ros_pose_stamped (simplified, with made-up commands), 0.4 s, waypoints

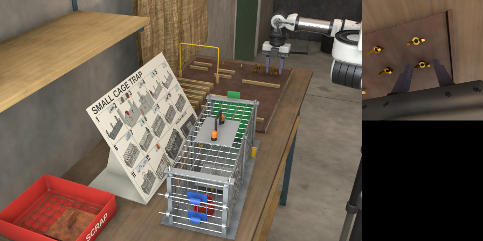R 542 -383 34, 0 0 -100, -100 1 0, 46. Base. Camera 265 1237 732, 35 -78 -51, -92 -40 -2
pose: {position: {x: 0.5418, y: -0.3831, z: 0.0337}, orientation: {x: -0.705, y: 0.709, z: 0.001, w: 0.000}}
gripper: {position: 0.0460}
base: {forward: 0.0000, left: 0.0000, turn_left: 0.000}

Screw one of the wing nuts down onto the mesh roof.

pose: {position: {x: 0.5418, y: -0.3831, z: 0.0297}, orientation: {x: -0.708, y: 0.706, z: 0.002, w: 0.000}}
base: {forward: 0.0001, left: 0.0001, turn_left: 0.000}
